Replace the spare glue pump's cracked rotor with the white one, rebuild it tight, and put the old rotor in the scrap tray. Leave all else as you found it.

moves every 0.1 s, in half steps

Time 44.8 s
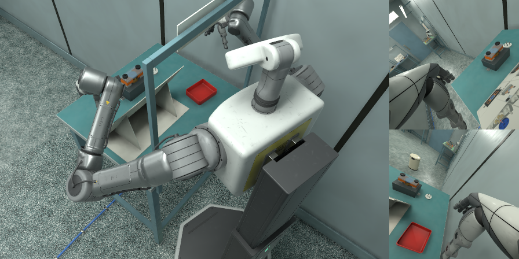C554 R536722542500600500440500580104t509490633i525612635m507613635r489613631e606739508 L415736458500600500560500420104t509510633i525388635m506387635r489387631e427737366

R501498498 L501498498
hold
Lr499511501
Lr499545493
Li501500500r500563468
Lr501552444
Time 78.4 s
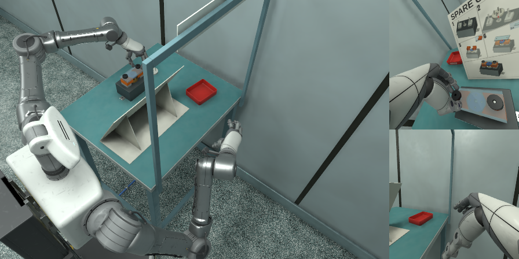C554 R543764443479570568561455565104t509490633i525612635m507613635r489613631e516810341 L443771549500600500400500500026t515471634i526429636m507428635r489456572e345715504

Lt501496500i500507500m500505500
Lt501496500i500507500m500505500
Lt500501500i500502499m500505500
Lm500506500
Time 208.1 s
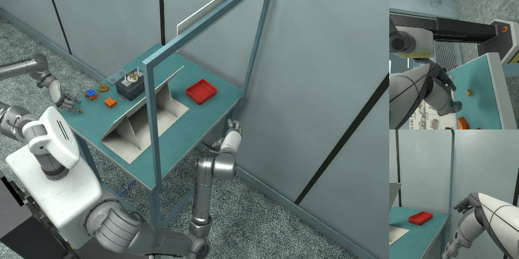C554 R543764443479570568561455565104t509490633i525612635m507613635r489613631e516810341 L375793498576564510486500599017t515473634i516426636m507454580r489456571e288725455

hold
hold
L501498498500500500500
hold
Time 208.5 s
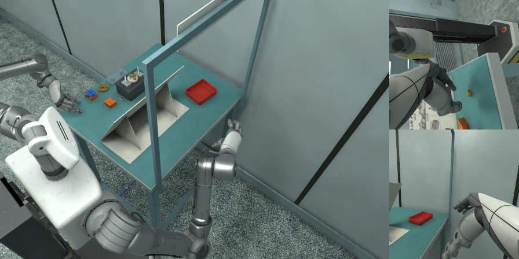C554 R543764443479570568561455565104t509490633i525612635m507613635r489613631e516810341 L375793498576564510487500599017t515473634i516426636m507454580r489456571e288725456

hold
hold
L497522496501502503500
L496544498500504504500e512502527
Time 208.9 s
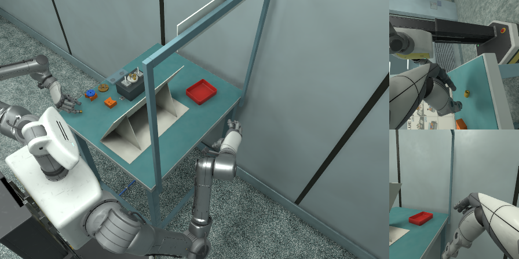C554 R543764442479570568561455565104t509490633i525612635m507613635r489613631e516810341 L375796498575565509488500599017t515473634i516426636m507454580r489456571e289725457

L496542498e512502527
L496528498e507500516
L497514496
hold
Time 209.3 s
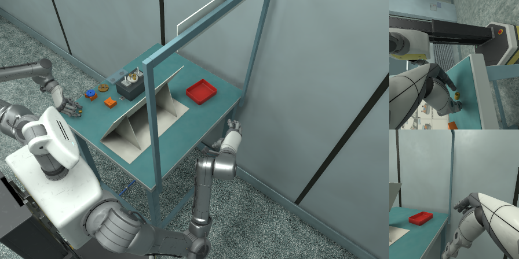C554 R543764443479570568561455565104t509490633i525612635m507613635r489613631e516810341 L374802498575566509488500599017t515473634i516426636m507454580r489456571e291725460

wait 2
Lt501497500i500503500
Lt501494500i500506500
Li500507500
Lt501495500i501507500
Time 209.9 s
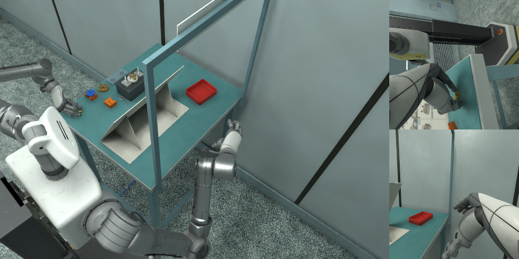C554 R543764443479570568561455565104t509490633i525612635m507613635r489613631e516810341 L374802498575566509488500599010t515468634i516431636m507454580r489456571e291725460

Lt501495500i501507500
Lt501495500i501507500
L501500498t501495500i501507500
L501500498t500497500i500505499
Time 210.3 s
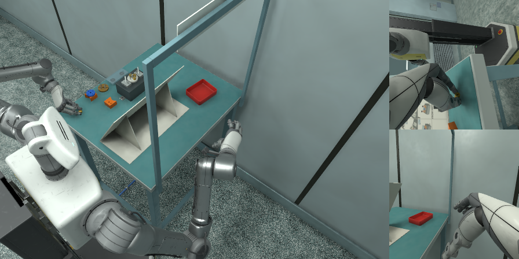C554 R543764443479570568561455565104t509490633i525612635m507613635r489613631e516810341 L374802498575566509488500599002t516463635i517437637m507453580r489456571e291725460

Lt500496498i501507497
Lt501491497i502511496m500500497r500500497
Lt501489496i502512496
Lt501489497m500500496r500500497
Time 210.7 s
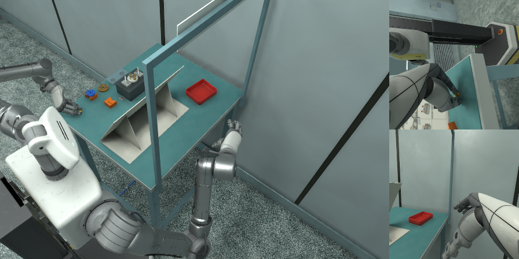C554 R543764443479570568561455565104t509490633i525612635m507613635r489613631e516810341 L375802498575566509488500599001t516463634i517438636m507453578r489456569e291725460

Lt501489497m500500497r500500497
Lt501490497m500500497r500500497
Lt501490497m500500497r500500497
Lt501490497m500500497r500499497
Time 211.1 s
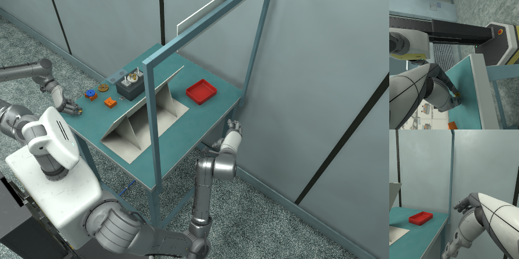C554 R543764443479570568561455565104t509490633i525612635m507613635r489613631e516810341 L375802498575566509488500599001t516463634i517438636m507453574r489456565e291725460

Lt501490497m500500497r500499497
Lt501490497m500500497r500499497
Lt501490497m500500497r500499498
L499496497501500503500t501490497m500499497
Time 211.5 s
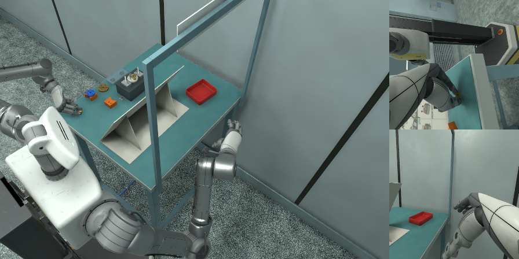C554 R543764443479570568561455565104t509490633i525612635m507613635r489613631e516810341 L375802498575566509488500599001t516463634i517438636m507453570r489455561e291725460

L502482496498500517500t501490497r500498499
L506468497495500534500t500492498i501510497m500499498
L512468495493500553500t500493498i501508497m500499500
L515476494492500569500t500493498i501507498m500500501r500501501e556418567
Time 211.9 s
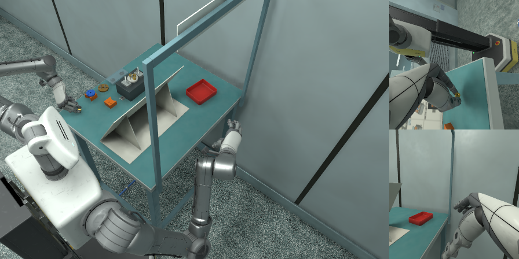C554 R543764443479570568561455565104t509490633i525612635m507613635r489613631e516810341 L375798498558582507488500599002t516463634i517439636m507451568r489453560e294717464

L517486493490500577500t500491497i501508497
L520494493489500578500t501490497i502509497
L518494496489500578500t500492497i501508497
L516496495489500578500t500493498i501507498e618470597
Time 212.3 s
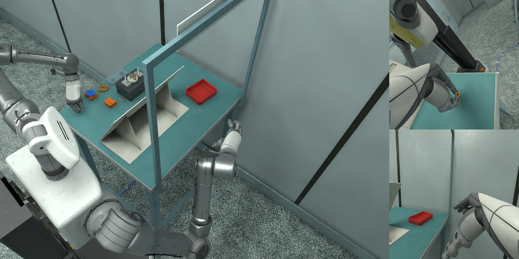C554 R543764443479570568561455565104t509490633i525612635m507613635r489613631e516810341 L376797497504600500488500599002t516463634i517439636m507452569r489454561e312704482

L517502493490500577500t500495499i501505499m500500501r500500501e633480594
L516508493490500577500t500495499m500501502r500501502e646490587
L514510496491500570500t500495499m500501503r500501503
L512518495492500560500t500494499e620526556
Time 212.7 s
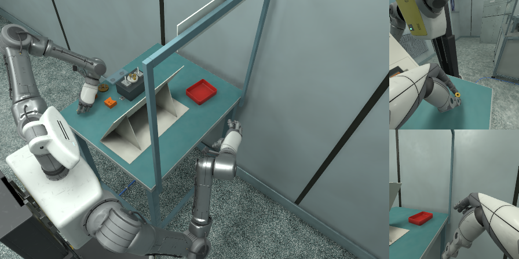C554 R543764443479570568561455565104t509490633i525612635m507613635r489613631e516810341 L377798496451587494489500599002t516463634i518438636m507453571r489455563e341701499

L507520495496500537500e575528534
L500516496e531520515
L497508496t500494498i500506498m500500501
Lt500495498
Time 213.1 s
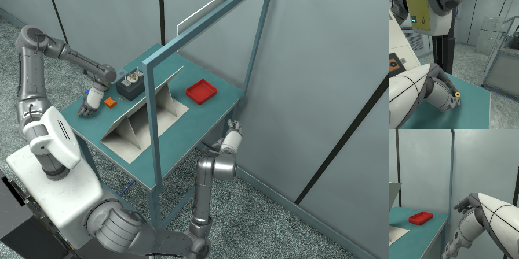C554 R543764443479570568561455565104t509490633i525612635m507613635r489613631e516810341 L377801496437577492488500599002t516463635i518438636m507453572r489455564e351706504

Lt500494498
Lt500492498i501507498
Lt500492498i501508497m500500499r500500499
Lt501491498i502509497m500499497r500499498
